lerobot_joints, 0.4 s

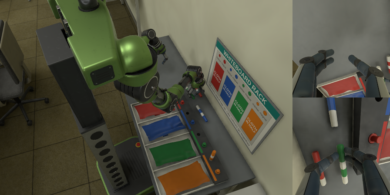R joints -28 25 58 -19 -62 -137, 567 20 43, -22 2 -98, -96 16 22, 12, tips 0 -15 144, 12 14 146, -12 15 146. L joints 25 1 104 36 -87 118, 486 339 137, 0 0 -100, 76 -65 0, 35, tips 0 27 146, 12 -26 147, -12 -25 146. Torso joints 707. Base. Camera -95 -694 1227, 25 57 -78, 88 -46 -6
{"right_j1.pos": -27.8, "right_j2.pos": 24.8, "right_j3.pos": 57.8, "right_j4.pos": -18.8, "right_j5.pos": -61.6, "right_j6.pos": -137.2, "right_grip.pos": 10, "right_thumb_x.pos": 0.0, "right_thumb_y.pos": -14.5, "right_thumb_z.pos": 144.5, "right_index_x.pos": 11.5, "right_index_y.pos": 14.4, "right_index_z.pos": 146.3, "right_middle_x.pos": -11.5, "right_middle_y.pos": 15.1, "right_middle_z.pos": 146.4, "left_j1.pos": 25.1, "left_j2.pos": 1.3, "left_j3.pos": 103.7, "left_j4.pos": 36.1, "left_j5.pos": -86.8, "left_j6.pos": 118.2, "left_grip.pos": 28, "left_thumb_x.pos": 0.0, "left_thumb_y.pos": 26.8, "left_thumb_z.pos": 145.6, "left_index_x.pos": 11.5, "left_index_y.pos": -25.9, "left_index_z.pos": 146.6, "left_middle_x.pos": -11.5, "left_middle_y.pos": -25.5, "left_middle_z.pos": 146.4, "t1.pos": 707.2, "forward.pos": 0.0, "left.pos": 0.0, "turn_left.pos": 0.0}

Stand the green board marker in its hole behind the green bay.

{"right_j1.pos": -31.1, "right_j2.pos": 20.3, "right_j3.pos": 70.3, "right_j4.pos": -27.0, "right_j5.pos": -70.1, "right_j6.pos": -140.6, "right_grip.pos": 0, "right_thumb_x.pos": 0.0, "right_thumb_y.pos": -5.5, "right_thumb_z.pos": 141.6, "right_index_x.pos": 11.5, "right_index_y.pos": 5.9, "right_index_z.pos": 143.4, "right_middle_x.pos": -11.5, "right_middle_y.pos": 7.4, "right_middle_z.pos": 143.6, "left_j1.pos": 25.1, "left_j2.pos": 1.3, "left_j3.pos": 103.7, "left_j4.pos": 36.1, "left_j5.pos": -86.8, "left_j6.pos": 118.2, "left_grip.pos": 28, "left_thumb_x.pos": 0.0, "left_thumb_y.pos": 26.9, "left_thumb_z.pos": 145.6, "left_index_x.pos": 11.5, "left_index_y.pos": -26.3, "left_index_z.pos": 146.6, "left_middle_x.pos": -11.5, "left_middle_y.pos": -25.9, "left_middle_z.pos": 146.3, "t1.pos": 707.3, "forward.pos": 0.1, "left.pos": 0.0, "turn_left.pos": 0.0}
